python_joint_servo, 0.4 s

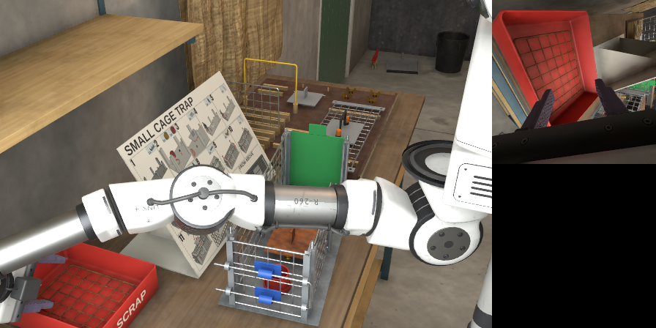R joints -22 103 -133 34 -82 116 -138, 822 233 109, 0 -77 -64, 0 -64 77, 66. Torso joints 574. Base. Camera 237 714 732, 35 -78 -51, -92 -40 -2
arm.servo_j([-0.390, 1.802, -2.323, 0.595, -1.426, 2.021, -2.409])
arm.gripper.move(0.066)
torso.move(0.574)
base.move(0.000, 0.000, 0.000)

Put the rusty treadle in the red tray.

arm.servo_j([-0.348, 1.859, -2.321, 0.714, -1.373, 1.988, -2.346])
arm.gripper.move(0.026)
torso.move(0.576)
